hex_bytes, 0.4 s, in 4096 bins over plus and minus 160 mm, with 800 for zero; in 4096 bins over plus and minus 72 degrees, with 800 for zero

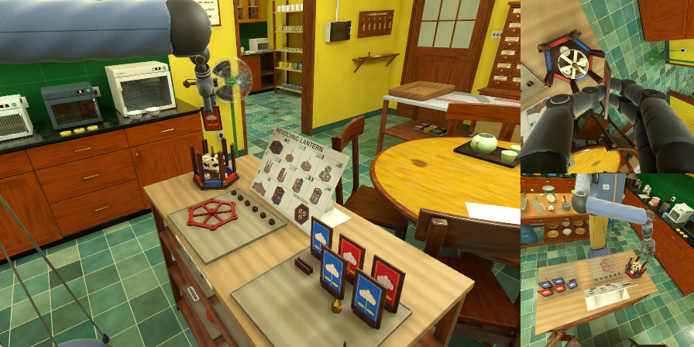R -235 342 1310, -2 89 45, -5 -45 89, 0, tips 0 -12 175, 15 10 177, -15 9 178. Base. Camera 679, -2 45 89, 100 5 0

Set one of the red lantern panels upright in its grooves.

8437A59D87F4804839FFF800800800800800800800800800800800800
